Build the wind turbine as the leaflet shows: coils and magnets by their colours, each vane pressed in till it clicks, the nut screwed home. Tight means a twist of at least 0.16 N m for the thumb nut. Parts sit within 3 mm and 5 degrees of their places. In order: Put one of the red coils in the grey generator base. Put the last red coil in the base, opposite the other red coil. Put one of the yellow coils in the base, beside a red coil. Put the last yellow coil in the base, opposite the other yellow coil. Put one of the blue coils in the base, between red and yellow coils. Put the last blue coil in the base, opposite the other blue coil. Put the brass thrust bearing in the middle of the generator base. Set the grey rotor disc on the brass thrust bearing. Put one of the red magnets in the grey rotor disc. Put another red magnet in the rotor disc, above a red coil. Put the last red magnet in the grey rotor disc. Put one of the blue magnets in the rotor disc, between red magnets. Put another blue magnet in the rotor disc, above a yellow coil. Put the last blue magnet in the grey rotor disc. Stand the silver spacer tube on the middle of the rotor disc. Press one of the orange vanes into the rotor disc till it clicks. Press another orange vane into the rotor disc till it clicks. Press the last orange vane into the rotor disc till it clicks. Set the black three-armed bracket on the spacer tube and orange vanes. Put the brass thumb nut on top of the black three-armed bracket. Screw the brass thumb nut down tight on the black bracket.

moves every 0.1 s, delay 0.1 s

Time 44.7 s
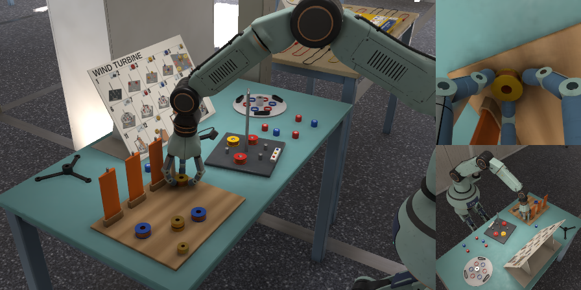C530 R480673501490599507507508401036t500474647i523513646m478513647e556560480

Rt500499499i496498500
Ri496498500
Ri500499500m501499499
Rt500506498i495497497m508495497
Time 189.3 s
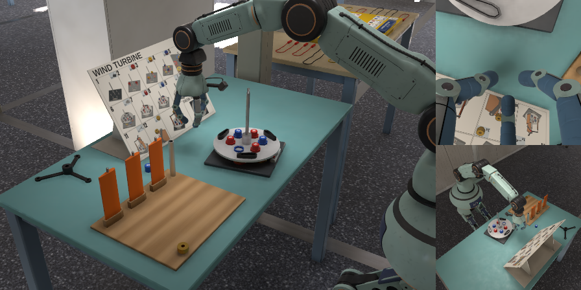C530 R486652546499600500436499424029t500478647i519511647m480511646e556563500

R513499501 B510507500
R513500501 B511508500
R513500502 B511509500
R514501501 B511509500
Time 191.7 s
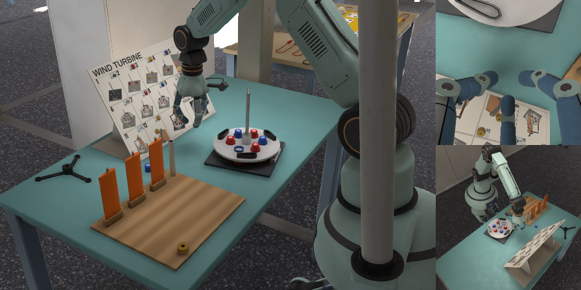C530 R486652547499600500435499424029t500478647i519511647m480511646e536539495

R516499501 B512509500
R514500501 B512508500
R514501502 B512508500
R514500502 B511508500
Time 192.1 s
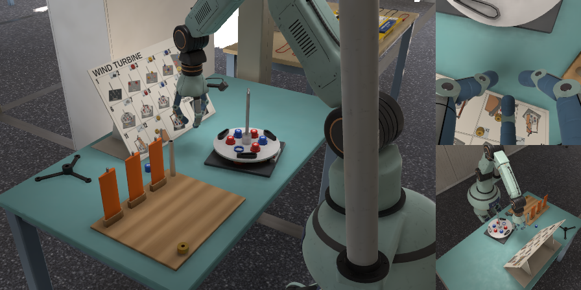C530 R486652546499600500435499424029t500478647i519511647m480511646e532537494

R514499501 B511508500
R513499501 B511508500
R512501501 B510508500
R511501501 B509507500
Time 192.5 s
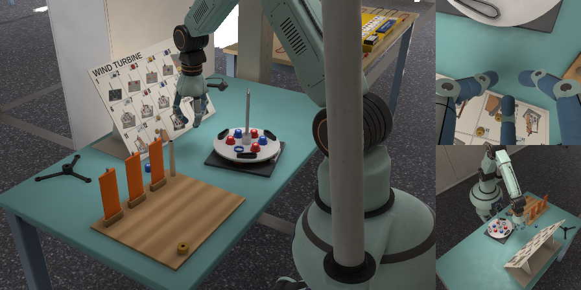C530 R486652546499600500435499424029t500478647i519511647m480511646e529535493

R511499501 B508506500
R511499501 B508506500
R509500501 B508506500
R508501501 B507505500
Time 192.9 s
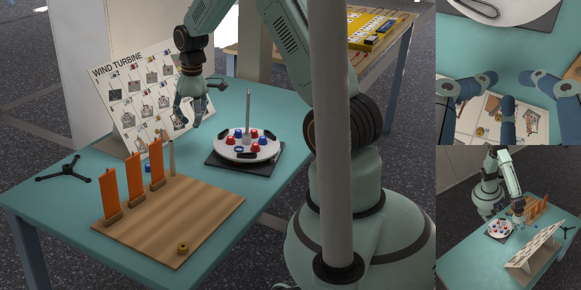C530 R487652546499600500436499424029t500478647i519511647m480511646e526534492

R508500501 B506505500
R508500501 B506504500
R506500501 B505504500
R505500501 B505503500
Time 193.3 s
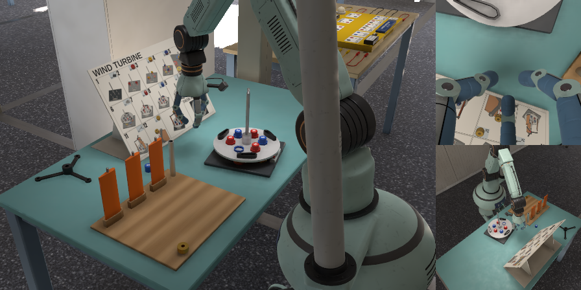C530 R486652546499600500436499424029t500478647i519511647m480511646e524533492

R505500500 B504503500
R504500500 B503502500
R503500500 B502502500
hold
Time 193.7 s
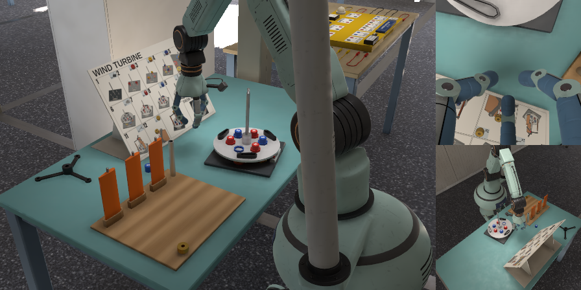C530 R486652546500600500435500424029t500478647i519511647m480511646e523532491

R501500500 B501501500
hold
hold
hold
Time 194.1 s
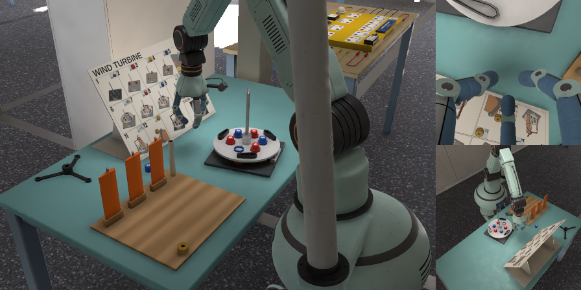C530 R486652546500600500435500424029t500478647i519511647m480511646e522532491

R500500500500501500500t500497500i503501500m498502500
R499500499500503500500
R497500499500506500500
R496500498501509500500
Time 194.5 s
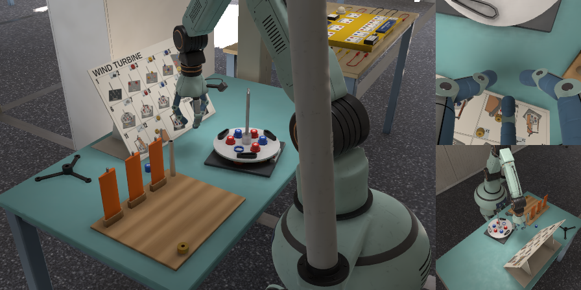C530 R486652546500600500434500425032t500476647i521512647m479512646e522532491

R496501497501513500500
R495501497501515500500
R494500498501516500500
R494500497501516500500
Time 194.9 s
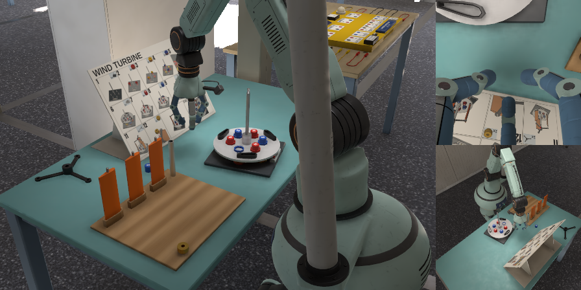C530 R484652545500600501421501438034t500475647i522512647m478513646e521532490

R494501497501516500500
R494501497501516500500
R494501497501516500500
R494500497501517500500
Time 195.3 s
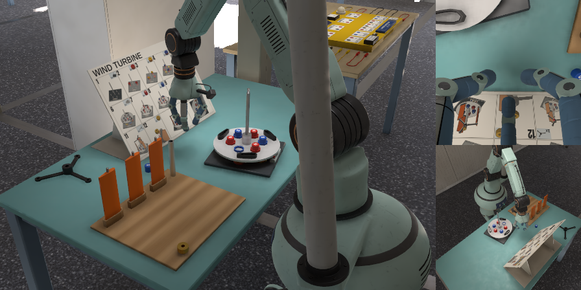C530 R482653544500600503409501459034t500475647i522512647m478513646e520532490

R495500497501516500500
R494500497501516500500
R494501497501517500500
R494501497501517500500
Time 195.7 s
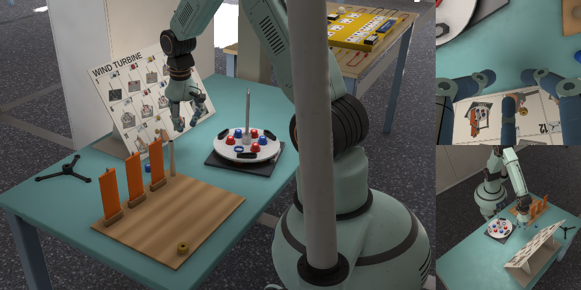C530 R479653542501600504401502483034t500475647i522512647m478513646e519533489

R494500496501516500500
R494500496500516500500
R495500497500516500500
R495501497501516500500
